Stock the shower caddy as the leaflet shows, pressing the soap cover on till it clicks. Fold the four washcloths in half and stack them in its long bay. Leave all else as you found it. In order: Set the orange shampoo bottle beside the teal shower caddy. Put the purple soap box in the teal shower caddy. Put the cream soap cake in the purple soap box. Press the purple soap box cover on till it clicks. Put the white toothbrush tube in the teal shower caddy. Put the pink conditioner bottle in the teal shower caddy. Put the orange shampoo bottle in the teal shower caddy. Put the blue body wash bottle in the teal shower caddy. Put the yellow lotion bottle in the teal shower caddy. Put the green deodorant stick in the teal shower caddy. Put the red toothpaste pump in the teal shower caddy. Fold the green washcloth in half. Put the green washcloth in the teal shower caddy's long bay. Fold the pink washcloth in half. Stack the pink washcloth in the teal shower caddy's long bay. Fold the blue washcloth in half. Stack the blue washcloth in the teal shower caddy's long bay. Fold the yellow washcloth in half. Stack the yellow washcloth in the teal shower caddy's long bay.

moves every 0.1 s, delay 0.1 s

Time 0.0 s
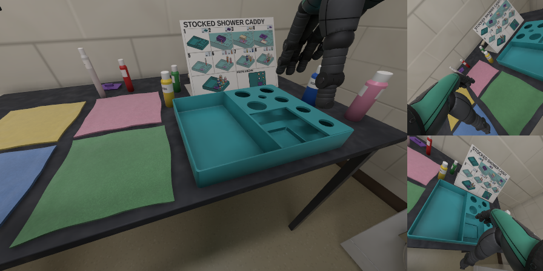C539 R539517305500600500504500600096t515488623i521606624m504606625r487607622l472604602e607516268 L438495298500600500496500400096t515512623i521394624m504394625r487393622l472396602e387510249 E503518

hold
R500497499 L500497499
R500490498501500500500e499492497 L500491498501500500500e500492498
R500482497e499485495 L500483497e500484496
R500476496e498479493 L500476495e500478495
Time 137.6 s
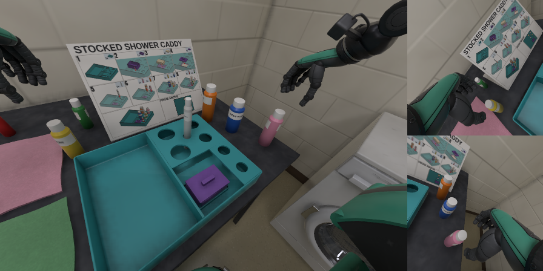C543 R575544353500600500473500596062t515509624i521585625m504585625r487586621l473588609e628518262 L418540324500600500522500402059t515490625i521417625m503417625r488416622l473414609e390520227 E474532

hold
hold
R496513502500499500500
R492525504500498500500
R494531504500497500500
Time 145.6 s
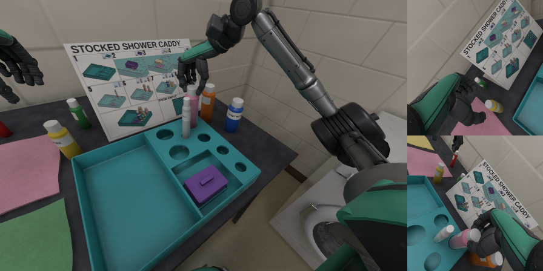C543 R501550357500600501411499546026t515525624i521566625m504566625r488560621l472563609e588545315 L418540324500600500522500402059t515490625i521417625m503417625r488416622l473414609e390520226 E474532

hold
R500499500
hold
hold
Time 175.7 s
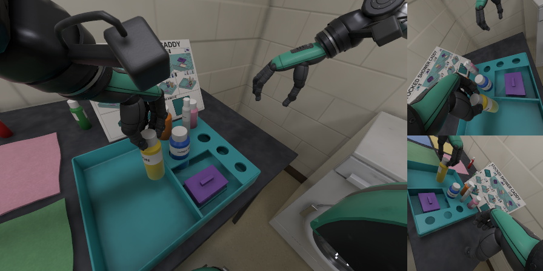C543 R559543345500600500406500535057t515511624i521582626m504583625r487583621l472585609e626516270 L490547303500600500461500408021t515472624i521436625m504436626r488442622l473440609e405516249 E474532

R524501517500512500500 L547499514500512499500
R519501514500510499500 L544499520500512499500e533499527
R515501512500508499500 L540499527501513499500e534499524
R509500507501505500500 L533499534501513500500t502483495m501507497
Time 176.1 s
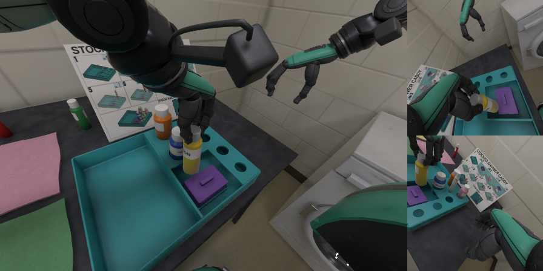C543 R569544351500600499414500551057t515511624i521582626m504583625r487583621l472585609e626514269 L510547310500600499445499416021t515472624i521436625m504436626r488442622l473440609e419515262 E474532

R503500502 L525499540501513500500
L514499542501513499500
L504499542501512499500
L494502538501509499500
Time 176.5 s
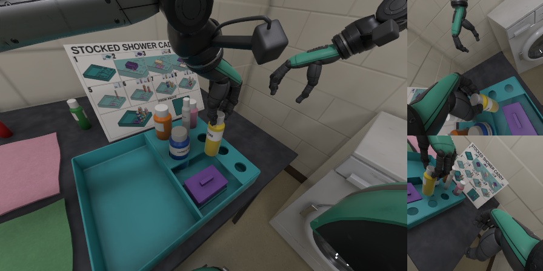C543 R570544353500600500415500553057t515511624i521582626m504583625r487583621l472585609e626514268 L519547326500600499430499429021t516472624i521436625m504436626r488442622l473440609e432519269 E474532

L488503532501506499500
L486504526501504499500
L488503520501503500500
L493502511
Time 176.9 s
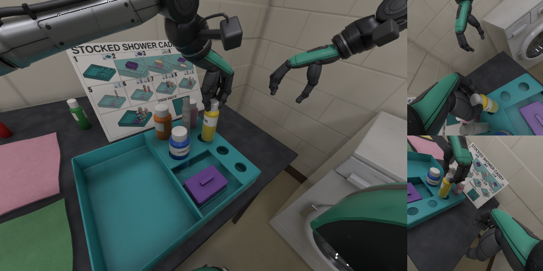C543 R570544353500600500415500553057t515511624i521582626m504583625r487583621l472585609e626514268 L515549339500600500424500435021t516472624i521436625m504436626r488442622l473440609e435523271 E474532

hold
hold
hold
L499501500
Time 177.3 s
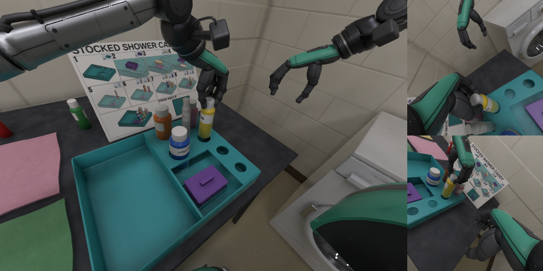C543 R570544353500600500415500553057t515511624i521582626m504583625r487583621l472585609e626514268 L514549341500600500423500436021t516472624i521436625m504436626r488442622l473440609e436523271 E474532

L498503501
L499505500
L500505500e498500499
L500505500e498499499
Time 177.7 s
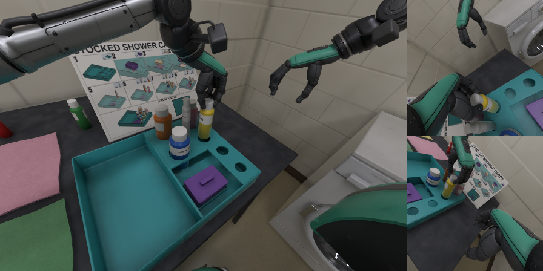C543 R570544353500600500415500553057t515511624i521582626m504583625r487583621l472585609e626514268 L514551341500600500423500436021t516472624i521436625m504436626r488442622l473440609e435524271 E474532

L499503500
L500503499
L500503499
L500504499
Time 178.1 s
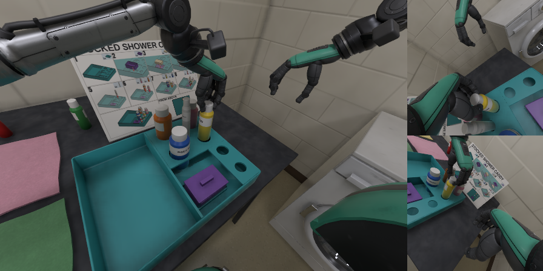C543 R570544352500600500415500553057t515511624i521582626m504583625r487583621l472585609e626514268 L514553341500600500423500436021t516472624i521436625m504436626r488442622l473440609e434524270 E474532

L500505500
L500506500
L500505500
hold
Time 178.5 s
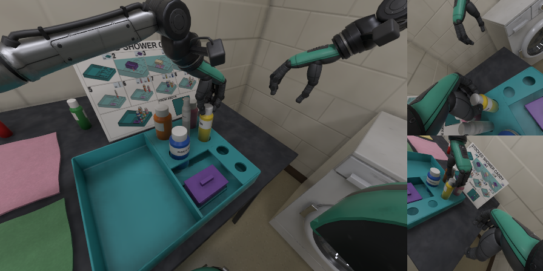C543 R570544352500600500415500553057t515511624i521582626m504583625r487583621l472585609e626514268 L514555341500600500423500436021t516472624i521436625m504436626r488442622l473440609e434525271 E474532

hold
hold
L500503499
L500507499
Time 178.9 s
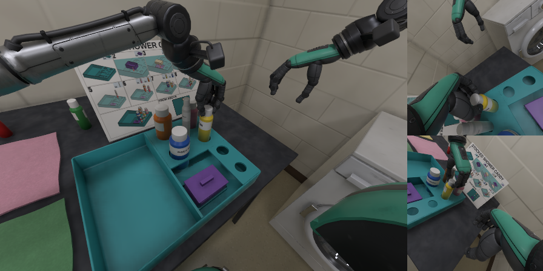C543 R570544352500600500415500553057t515511624i521582626m504583625r487583621l472585609e626514268 L514556341500600500423500436021t516472624i521436625m504436626r488442622l473440609e434526271 E474532

L500511500
L500511500
L500512500
L500512499
